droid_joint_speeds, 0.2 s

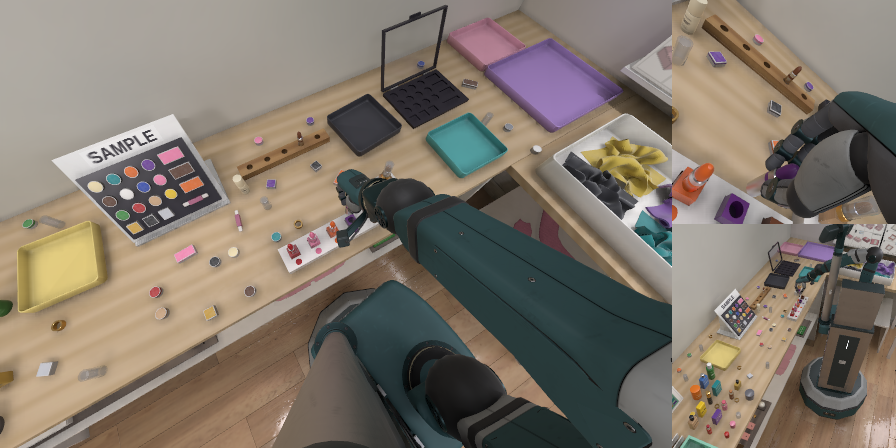R joints -75 -12 138 15 1, 146 384 117, 0 3 -100, 26 96 3, 6, tips 14 37 124, 22 58 125, 4 58 126. Torso joints 480. Base. Head 52 69. Camera -25 216 606, 23 28 -93, 78 -62 0

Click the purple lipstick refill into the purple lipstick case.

[0.02, -0.04, 0.18, -0.12, 0.00, 1.00, 0.000, 0.000, 0.000, 0.000, 0.000, 0.000, 0.000, 0.000, 0.000, 0.000, 0.000, 0.000, 0.00, 0.00, 0.00]
